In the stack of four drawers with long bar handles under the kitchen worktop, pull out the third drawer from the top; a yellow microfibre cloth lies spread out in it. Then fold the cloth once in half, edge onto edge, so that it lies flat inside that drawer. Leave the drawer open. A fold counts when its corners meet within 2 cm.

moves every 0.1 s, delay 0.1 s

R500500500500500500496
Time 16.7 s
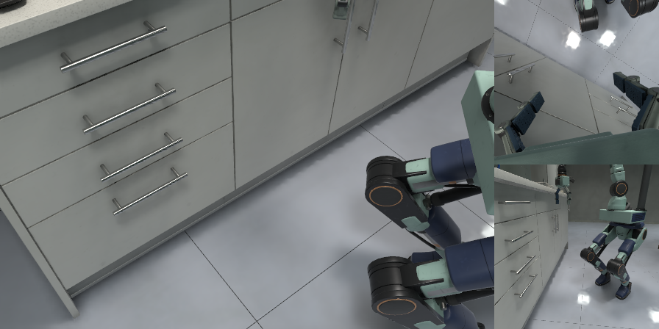C549 R543624467499600500487500401138e594510413

R496503496501499500500
R490507489504497501490
R486511483506496502500
R484513479507495502492
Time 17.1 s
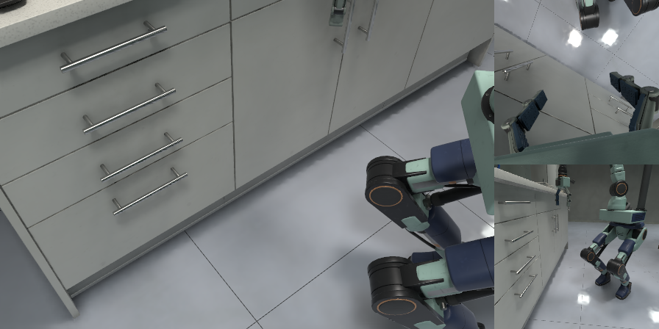C549 R541627464498600504490503401128e594510412

R481515478507494502500
R477516476508494502490
R475517474508494502500
R472519473509493503489
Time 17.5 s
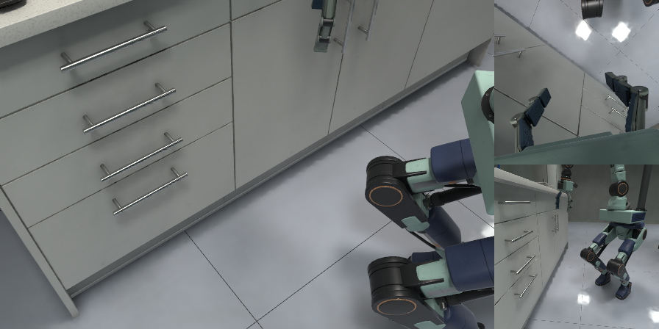C549 R532634454495599515498515401113e592510408

R471521473509493503500
R471522472510492503488
R469521473510492503500
R466521474510492503488
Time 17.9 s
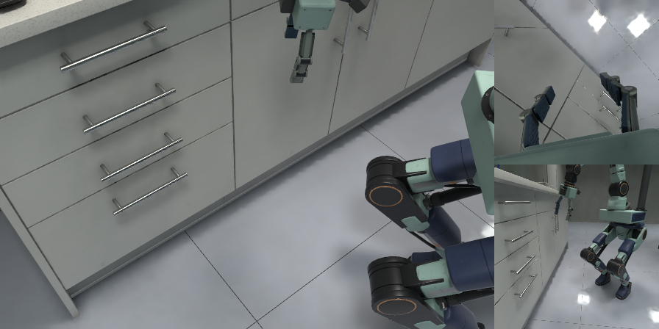C549 R521642444490596527507527404099e584512405

R463521476511492504500
R462522476511491504488
R461523476511491504500
R461522477511492503487
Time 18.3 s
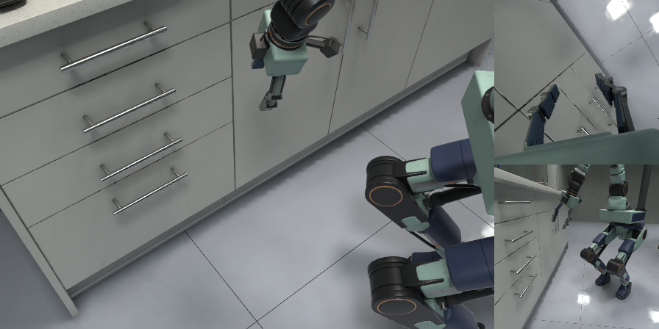C549 R503653432481589541518544412077e568518396

R461522477512492503500
R461523479511492504488
R461522480511492504500
R461521482511492504496
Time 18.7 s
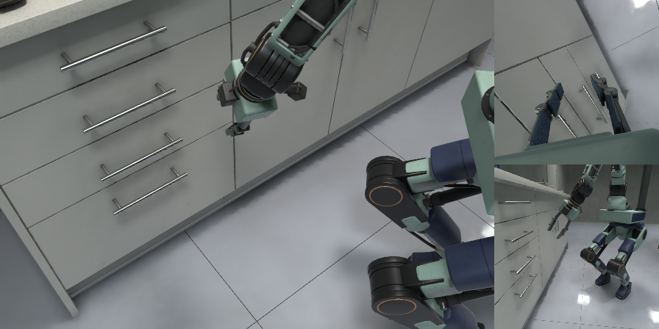C549 R488662424473582551525557422062e553531379

R461519484511492504500
R462518486510492503500
R464518487509493503500
R466517489509493503500
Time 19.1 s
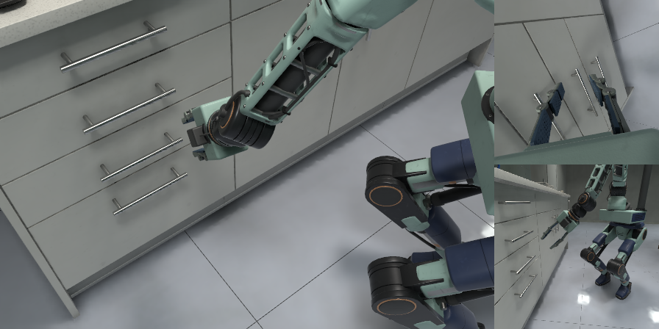C549 R470672416462571560532571437058e543547365

R466516490508494503500
R468515491508494503500
R471514492507495503500
R475512493506495502500
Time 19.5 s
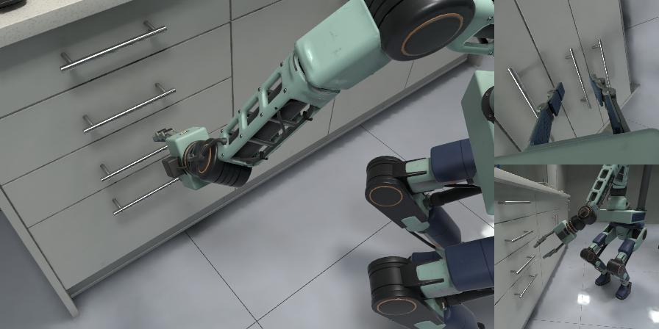C549 R456679411454562564535579449058e537562359

R483508495504497501500
R493503498502499501500
hold
R500499501
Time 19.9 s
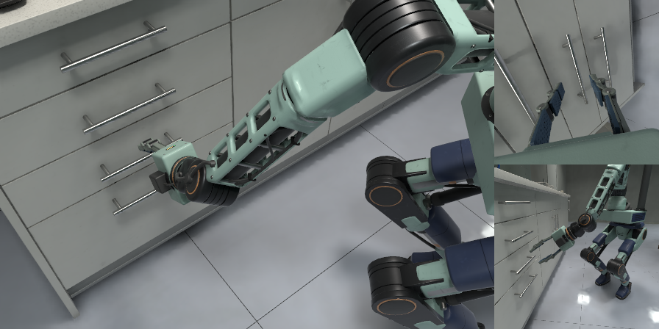C549 R450682409451558566535582454058e535571357

hold
hold
R495507507500499500492
R491514514500499500484
R489517517
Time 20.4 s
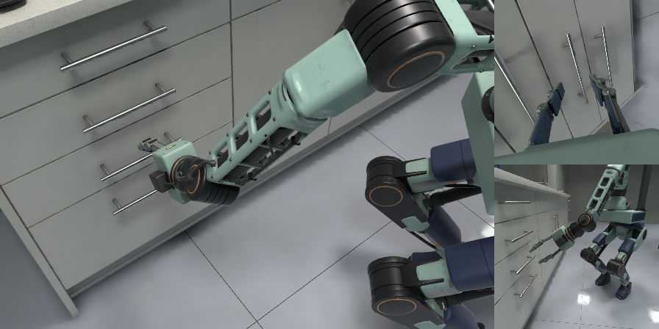C549 R450682410451557565535582454058e534572357

R489515516500500500489
R489514515
R490513514
R491510511
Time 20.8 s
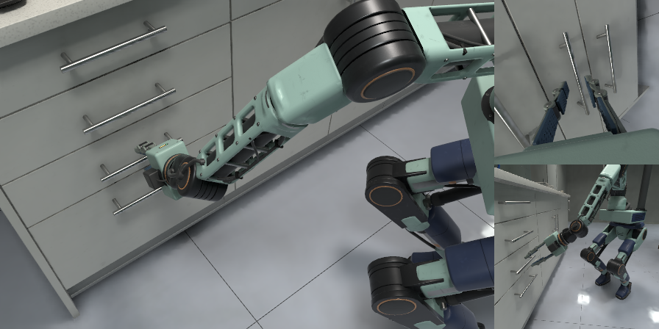C549 R444690418451558565535582455038e530580361

R491509511
R493507508
R496506506
R498503504
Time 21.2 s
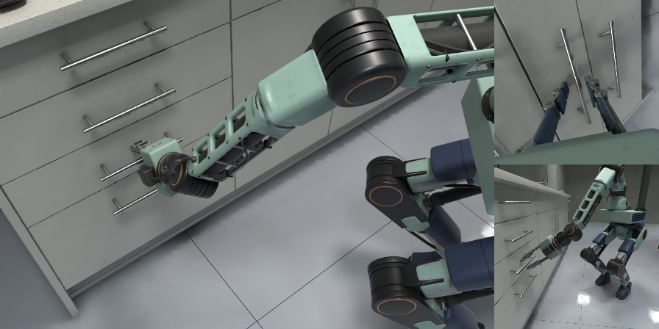C549 R441694422451558565535582455038e528585365

hold
hold
hold
R500500500500500500462
hold
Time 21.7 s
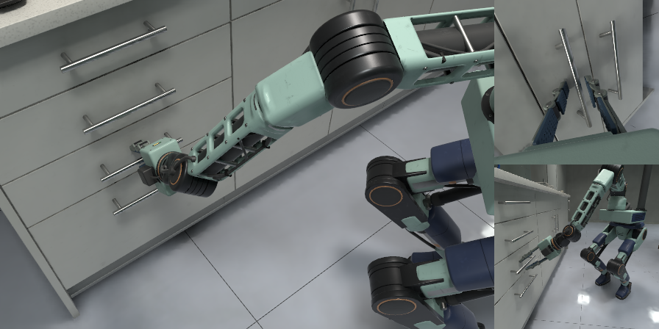C549 R440695423451558565535582455038e528586366

hold
hold
hold
hold
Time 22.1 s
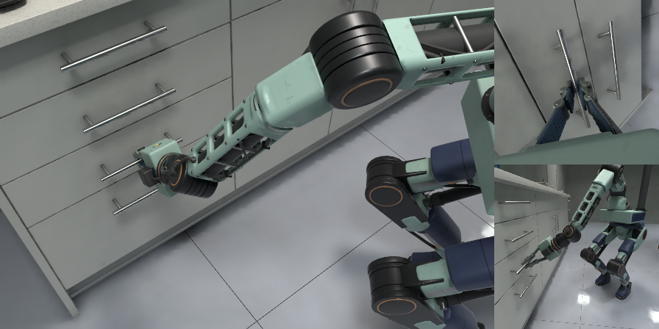C549 R440696423451558565536582454011e528586365

hold
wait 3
R500497500
R501497498
R503497495
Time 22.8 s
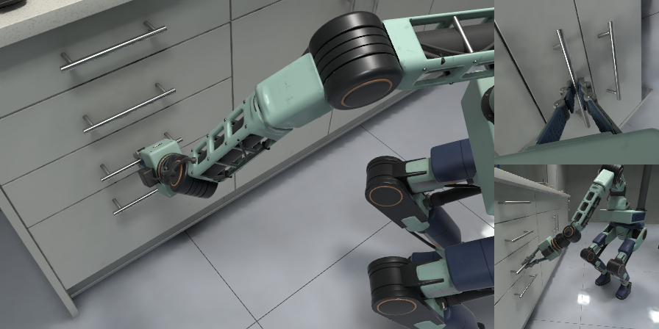C549 R440696423451558565536582454011e528586365

R506497491
R509497487
R512497483
R515497479
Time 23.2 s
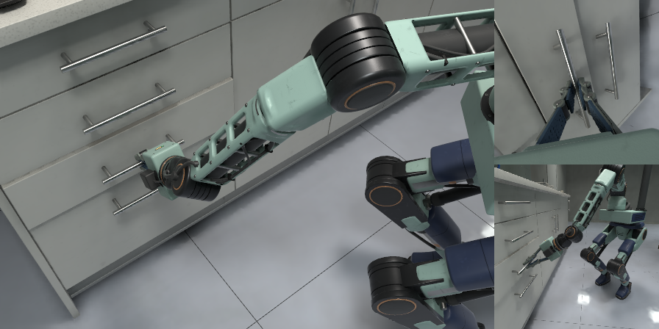C549 R442696421451558565535582455011e528586364

R516497477
R516497478
R515497480
R515497479500500500500
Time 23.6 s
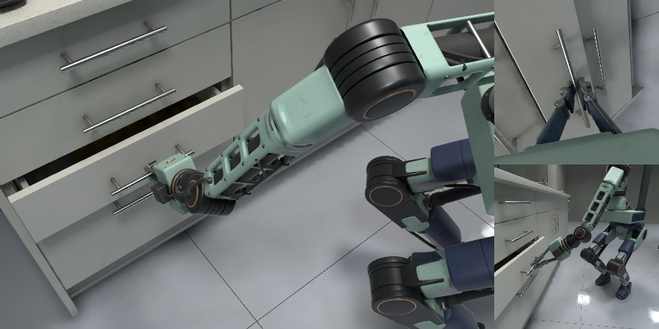C549 R448696412450558565535582455011e531583357

R515497480
R515497479
R515497480
R515497479
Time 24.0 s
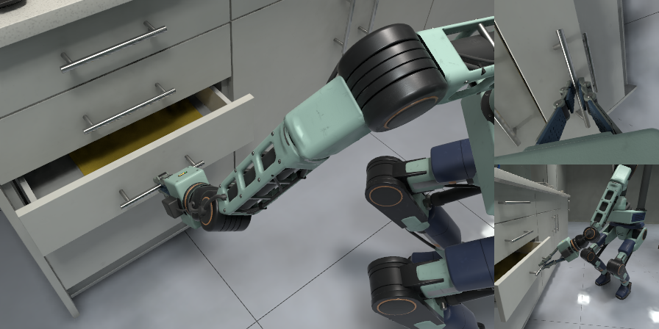C549 R454696404450558565535582455011e535581351

R515497479
R514497479
R515497479
R515497479
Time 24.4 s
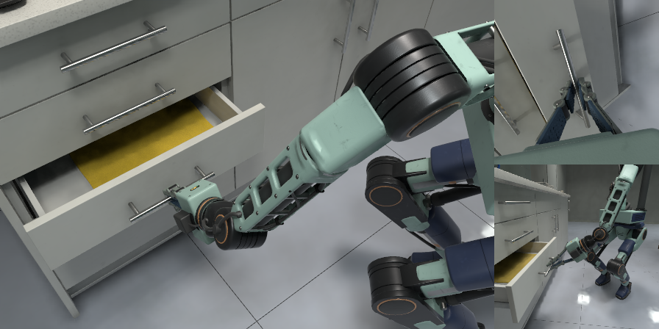C549 R460696396450558565535582455011e538579346

R514497479
R514497480
R514497479
R515497479
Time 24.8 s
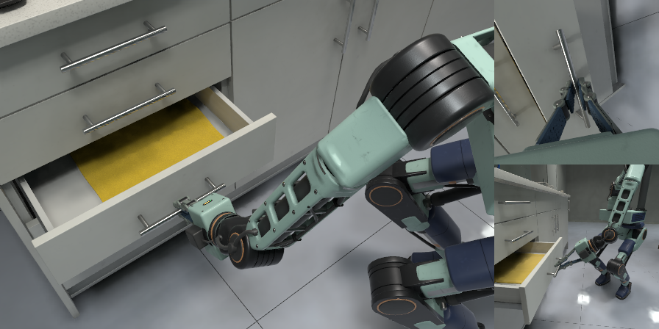C549 R466696389450558565535582455011e542578342

R515497479
R514497479
R515497479
R514497479
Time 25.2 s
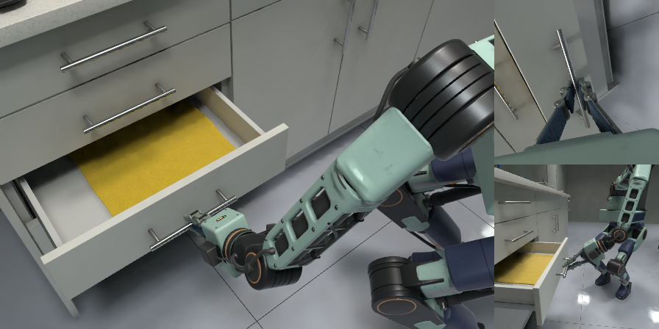C549 R472696380450558565535582455011e545576337

R514497479
R514497479
R515497478
R514497479
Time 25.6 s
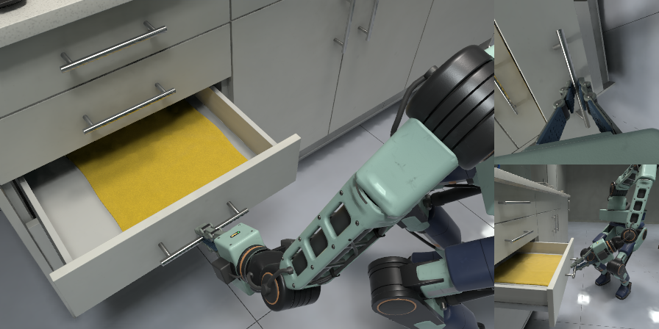C549 R478696372450558565535582455011e549575334

R512497482
R510497485
R508497487
R506497489
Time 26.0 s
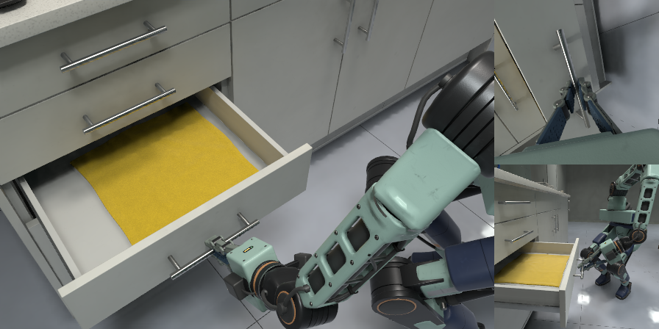C549 R483696366451558565535582455011e552575331

R505497491
R503497493
hold
hold
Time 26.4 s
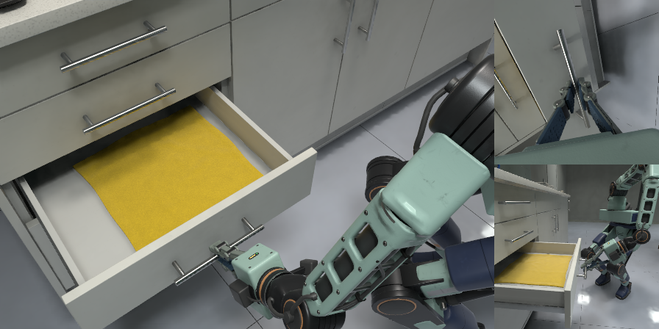C549 R485696364451558565535582455011e553575330

hold
R501497497
R502497495
R503497493
R504497492
R504497492
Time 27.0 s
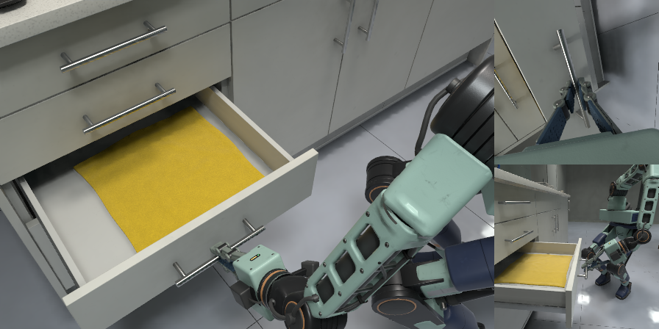C549 R486696363451558565535582455011e554575329

R504497492
R504497493
R504497493
R504497493
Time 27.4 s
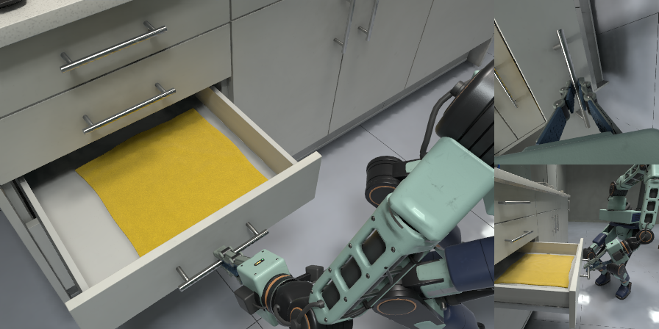C549 R487696361451558565535582455011e555575328

R504497493
R504497493
R504497493
R504497493
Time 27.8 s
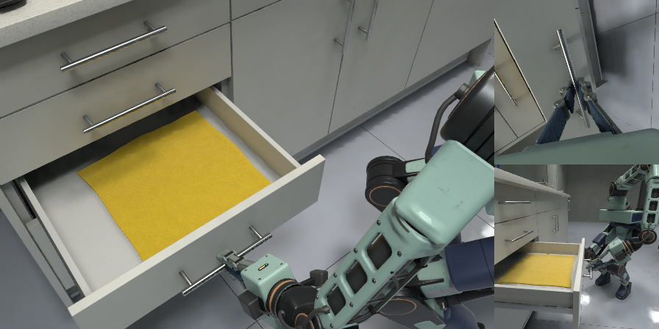C549 R489696359451558565535582455011e556575328

R504497493
R504497493
R504497493
R504497493
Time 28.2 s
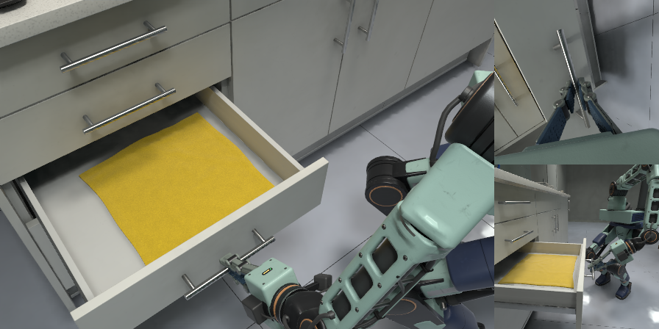C549 R490696357451558565535582455011e557575327

R504497493
R504497493
R504497493
R504497493
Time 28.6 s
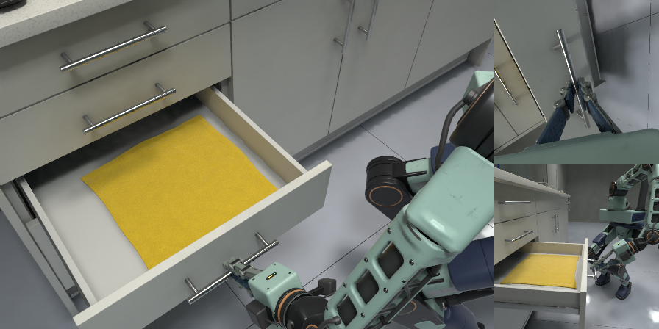C549 R492696355451558565535582455011e557575326

R504497493
R504497493
R504497493
R504497493
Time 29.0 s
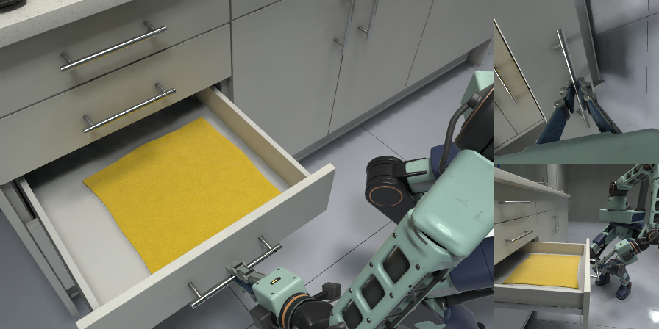C549 R493696353451558565535582455011e558575326

R504497493
R504497493
R504497493
R504497493
